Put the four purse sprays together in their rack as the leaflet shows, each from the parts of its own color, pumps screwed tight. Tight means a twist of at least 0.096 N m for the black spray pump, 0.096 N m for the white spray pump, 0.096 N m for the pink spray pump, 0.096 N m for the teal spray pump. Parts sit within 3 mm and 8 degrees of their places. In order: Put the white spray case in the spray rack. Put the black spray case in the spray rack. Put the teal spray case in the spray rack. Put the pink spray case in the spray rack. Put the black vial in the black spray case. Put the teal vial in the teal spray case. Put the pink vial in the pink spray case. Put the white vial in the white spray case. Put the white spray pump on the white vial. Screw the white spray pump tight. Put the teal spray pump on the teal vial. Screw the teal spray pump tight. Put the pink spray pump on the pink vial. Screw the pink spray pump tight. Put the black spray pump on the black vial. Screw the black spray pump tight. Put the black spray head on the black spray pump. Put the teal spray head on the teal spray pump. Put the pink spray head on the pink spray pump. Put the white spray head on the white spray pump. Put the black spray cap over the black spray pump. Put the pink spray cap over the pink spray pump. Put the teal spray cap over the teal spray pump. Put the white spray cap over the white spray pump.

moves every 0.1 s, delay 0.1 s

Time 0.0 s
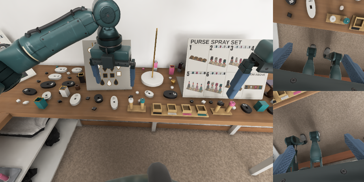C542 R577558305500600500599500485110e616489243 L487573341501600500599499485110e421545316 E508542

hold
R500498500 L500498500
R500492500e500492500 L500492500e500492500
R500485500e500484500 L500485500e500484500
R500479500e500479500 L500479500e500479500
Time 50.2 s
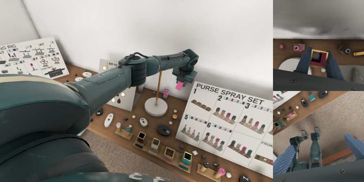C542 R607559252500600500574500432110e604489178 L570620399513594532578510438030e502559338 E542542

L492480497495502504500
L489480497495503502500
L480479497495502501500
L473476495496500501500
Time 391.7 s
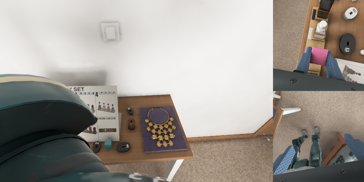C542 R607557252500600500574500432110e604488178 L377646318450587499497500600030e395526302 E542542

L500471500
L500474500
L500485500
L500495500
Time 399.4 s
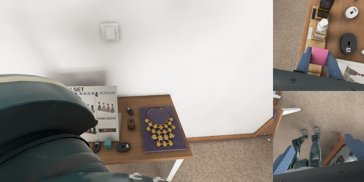C542 R607558252499600500574500432110e603489179 L376649318449586500497499600030e397528307 E542542

L500494500
hold
hold
hold
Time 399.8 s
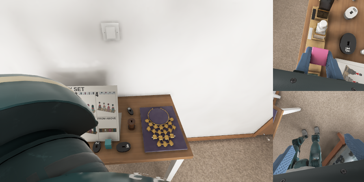C542 R607557252500600500574500432110e604488178 L377647318450587499498499600030e397526305 E542542

hold
hold
hold
L500503500
L500506500
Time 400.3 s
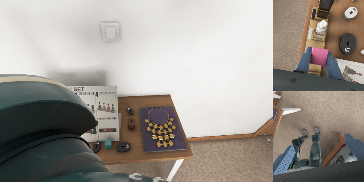C542 R607557252500600500574500432110e604488178 L377647318450587499498500600030e397526306 E542542

hold
L500502500500500500516
hold
hold
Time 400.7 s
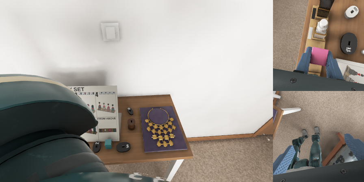C542 R607557252500600500574500432110e604488178 L377649318450587499498500600037e397527307 E542542

hold
hold
hold
L500484500
L501468500499501500500
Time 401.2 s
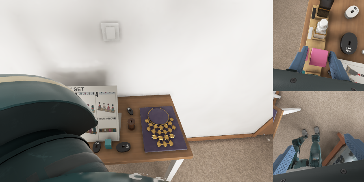C542 R607557252500600500574500432110e604488178 L377648318450587499498500600046e397525305 E542542

L505462500498505499500
L512464502498510497500
L522476504497513496500e504477485
L532489505495516495500e503489494
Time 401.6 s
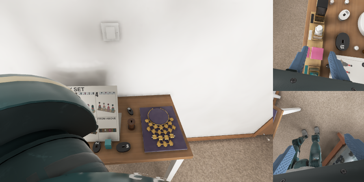C542 R607557252500600500574500432110e604489178 L381632319452588502508502600046e398512297 E542542

L537498506495517495500
L537503506496517495500
L538506505496517495500
L538506505495517495500
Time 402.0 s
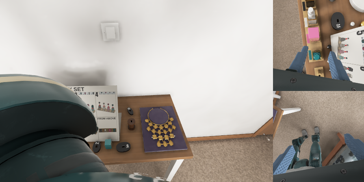C542 R607557252500600500574500432110e604488178 L395631321459591506530507595046e399511298 E542542

L538507505495518495500
L537508505495517495500
L537509505496517495500
L537509505496517495500
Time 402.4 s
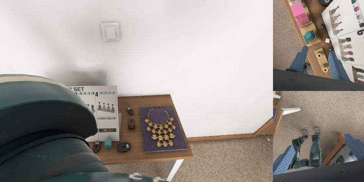C542 R607557252500600500574500432110e604488178 L411634323468594509555511583046e400515304 E542542

L537509505495517495500
L537510505495517495500
L537510504495517495500
L537510504496517495500
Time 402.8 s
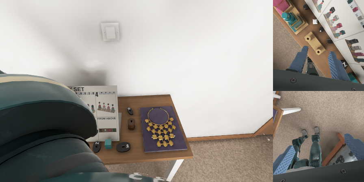C542 R607557252500600500574500432110e604488178 L429639325478597510577511563046e402523313 E542542

L537511504496518495500
L536511504495518495500
L536511504495517495500
L536511504496517495500
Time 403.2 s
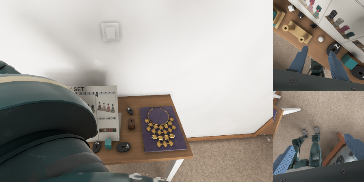C542 R607557252500600500574500432110e604488178 L444643326487599508590509542046e404530318 E542542

L536512504496517495500
L536513504495517495500
L534513504495516495500
L532512503496515495500
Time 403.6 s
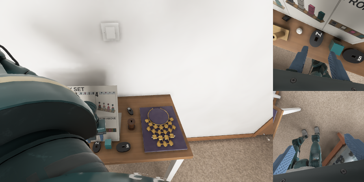C542 R607557252500600500574500432110e604488178 L460648328495600503599504516046e408541324 E542542

L520507502498510497500
L507502500
hold
hold
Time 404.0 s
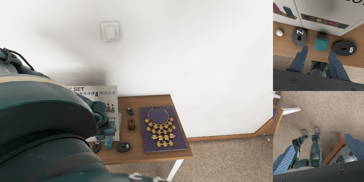C542 R607557252500600500574500432110e604488178 L469651328500600500600500501046e411548328 E542542

L501511504500496500500
L504522506500494500500
L503527504500496500500
L501526502
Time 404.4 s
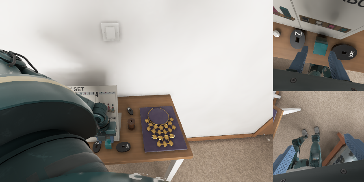C542 R607557252500600500574500432110e604488178 L469656330500600500600500506046e413551329 E542542

L500518500
L500509500
hold
hold
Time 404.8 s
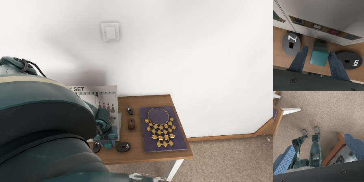C542 R607557252500600500574500432110e604488178 L470664330500600500600500507046e416557330 E542542

L500500500500500500460
L500500500500499500460
L500500500500500500460
hold
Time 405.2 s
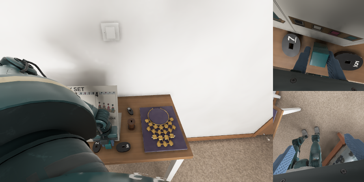C542 R607557252500600500574500432110e604488178 L470664330500600500600500508030e416557330 E542542

hold
hold
L500483500
L500466500
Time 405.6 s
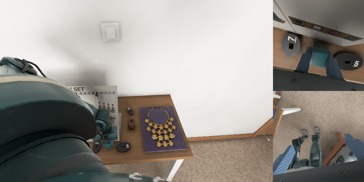C542 R607557252500600500574500432110e604488178 L470664330500600500600500507029e416557330 E542542

L499455500
L496450500498499500500
L488450501497500500500
L478454500496500500500e477459473
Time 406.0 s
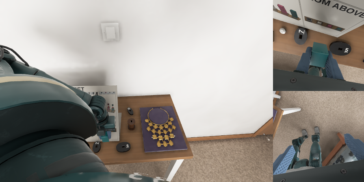C542 R607557252500600500574500432110e604488178 L468643330500600499600500508029e410544326 E542542

L469458499496500500500
L463462499496500499500
L458467498496500500500
L455471497497500500500
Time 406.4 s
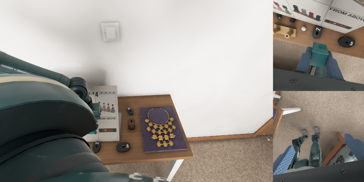C542 R607557252500600500574500432110e604488178 L454626330501600493600500507029e401526312 E542542

L452476495e493465455
L451480494e495472455
L449487492e498478460
L448494490500501500500e499484465
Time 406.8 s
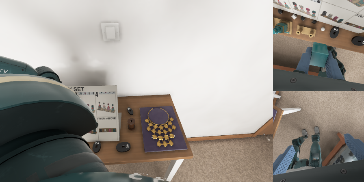C542 R607557252500600500574500432110e604488178 L433616328501600492600500507029e397510293 E542542

L448503489502501501500e499491471
L451512488503501501500e498499479
L454522488503501501500e496506487
L458529488503500501500e493512493
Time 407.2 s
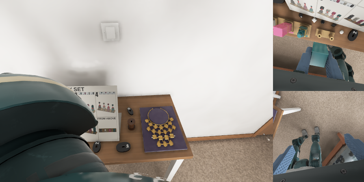C542 R607557252500600500574500432110e604488178 L411619323500600495600500506029e397506280 E542542

L465530489504500501500
L472528491504501500500
L484517495
hold
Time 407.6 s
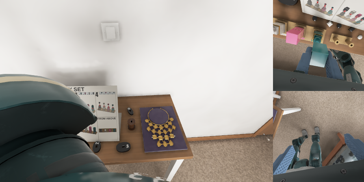C542 R607557252500600500574500432110e604488178 L396632319501600500600499505029e393514278 E542542

L500500500
hold
hold
hold
hold
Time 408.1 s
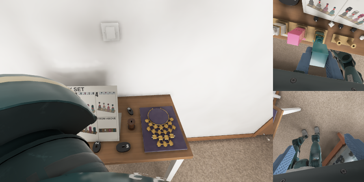C542 R607557252500600500574500432110e604488178 L396632319500600500600500505029e393514278 E542542

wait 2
L501508501500501500500
L502516501500502500500
L502515501500502500500
L500511500
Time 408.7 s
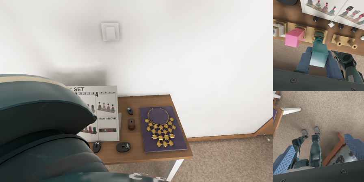C542 R607557252500600500574500432110e604488178 L397635319500600500600500504029e393516281 E542542

L500512500
L500516500
L500517500
L500516500
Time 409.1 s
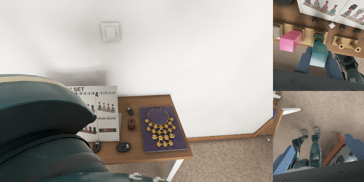C542 R607557252500600500574500432110e604488178 L397641319500600500600500503029e392519285 E542542

L500512500e499509507
L499508500e499507503
L500506500e500504504
L500505500e500504504
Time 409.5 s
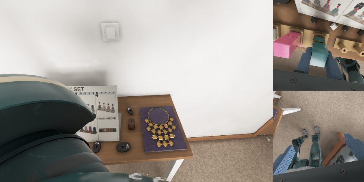C542 R607557252500600500574500432110e604488178 L397647319500600500600500503029e392523289 E542542

L500509500e500506506
L500510500e500507507
L500507500e500505505
Le500504504
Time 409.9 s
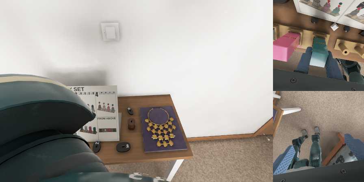C542 R607557252500600500574500432110e604488178 L397649319500600500600500503029e392525291 E542542

hold
hold
L500500500
L500494501
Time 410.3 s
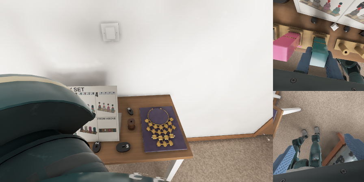C542 R607558252500600500574500432110e604489179 L396649320500600500600500503029e392525291 E542542

L500493501
hold
hold
hold
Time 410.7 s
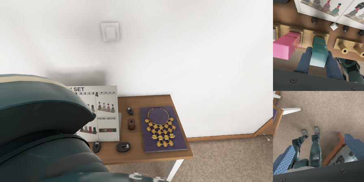C542 R607557252500600500574500432110e604488178 L397647319500600500600500503029e392524290 E542542

L500503500
L500506500
hold
L500501500500500500516
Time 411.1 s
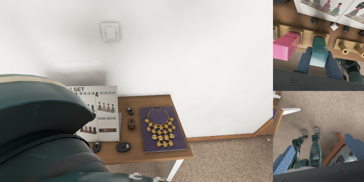C542 R607557252500600500574500432110e604488178 L397649319500600500600500503029e392524290 E542542

hold
hold
hold
L500500500
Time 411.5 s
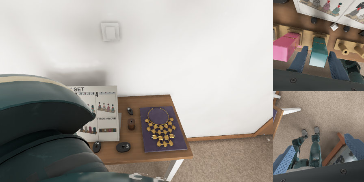C542 R607557252500600500574500432110e604488178 L397649319500600500600500503045e392525291 E542542

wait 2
L500483500e500489486
L501466501e501478475
L506456505e504473475
L511454512499500500500e506474481
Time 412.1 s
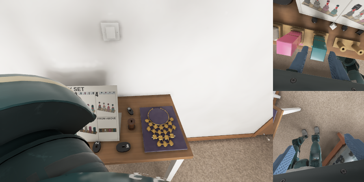C542 R607557252500600500574500432110e604488178 L397639320500600500600500503045e393517283 E542542

L516456522e506481488
L519459529499500500500
L519460531
L517458531
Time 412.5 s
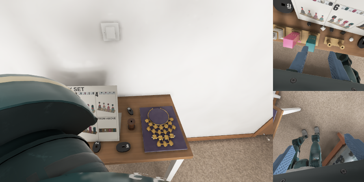C542 R607557252500600500574500432110e604488178 L404620330499600499600501503045e395509280 E542542

L513456529
L510455528
L509453528
L508453527
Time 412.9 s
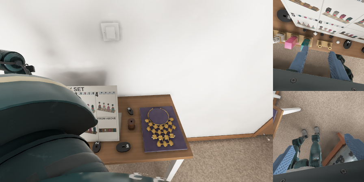C542 R607557252500600500574500432110e604488178 L409603340500600499600501503045e397506280 E542542

L507456525501500500500e498504501
L506463520e494511500
L503479512
L501493505
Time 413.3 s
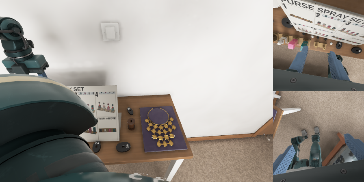C542 R607557252500600500574500432110e604488178 L412584350499600500600501503045e396507281 E542542

hold
hold
B500500499
B499504490
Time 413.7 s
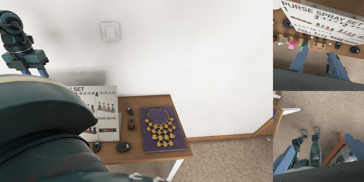C542 R607557252500600500574500432110e604488178 L412582352500600500600500503045e396507281 E542542

B498511473
B496518456
B495523444
B495524441
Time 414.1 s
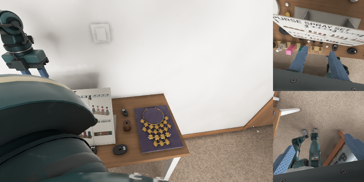C542 R607557252500600500574500432110e606488180 L412582352500600500600500503045e396507278 E542542

B496523444
B497519454
B498512471
B499504489
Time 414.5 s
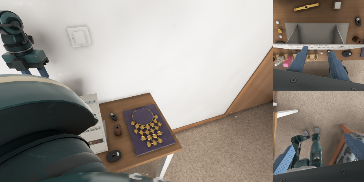C542 R607557252500600500574500432110e605488179 L413582351500600500600500503045e397507280 E542542

hold
hold
hold
hold
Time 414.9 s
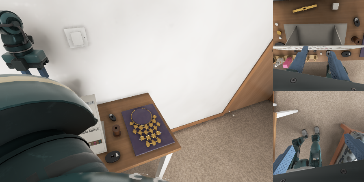C542 R607557252500600500574500432110e604488178 L412582352499600500600501503045e396507281 E542542

hold
hold
L514504512500498501500
L528510524500495503500
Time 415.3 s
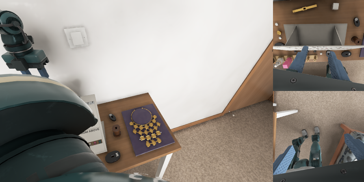C542 R607557252500600500574500432110e604488178 L413582352499600500600501504045e396507281 E542542

L534518530500494504500
L534524532500493504500
L532529531501493504500
L531532530502493504500
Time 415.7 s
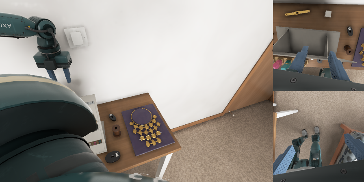C542 R607557252500600500574500432110e604488178 L428590365494600499599506513045e399511299 E542542

L530534529504493504500
L530537528505493504500
L528539526507493505500
L527540524508492506500
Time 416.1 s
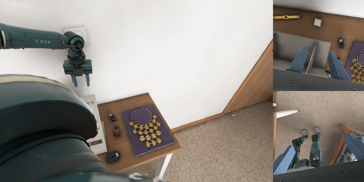C542 R607557252500600500574500432110e604488178 L442608379486599504596512526045e406528321 E542542

L525542522509492506500
L521544521509493506500
L513547518510493507500
L503548515510494507500
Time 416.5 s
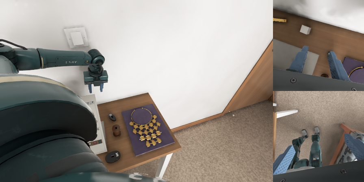C542 R607557252500600500574500432110e604488178 L451625387478597513591516537045e412545328 E542542

L484542511508497503500
L469533505505501498500
L465522497500506491500
L469515490496509487500
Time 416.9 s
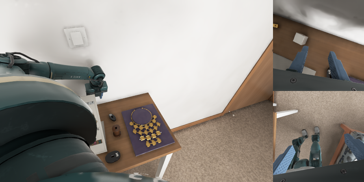C542 R607557252500600500574500432110e604488178 L441643389479596520591512540045e413551329 E542542

L472514488492510488500
L474516487491511491500
L484511492495507495500
hold
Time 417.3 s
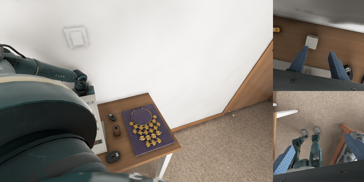C542 R607557252500600500574500432110e604488178 L431649385494599512596503527045e411545327 E542542

hold
hold
L496506501500498500503
L492513502500495499500
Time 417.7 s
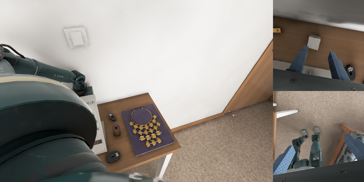C542 R607557252500600500574500432110e604488178 L430650385494599512596502527045e411546327 E542542

L491515502500494499500
L492515502501494499500
L495515501
L498515501
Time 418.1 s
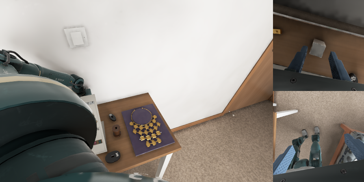C542 R607557252500600500574500432110e604488178 L427656386495599512594500534048e411549327 E542542

L500516500
L501515500
L500511500500500500500
L500507500
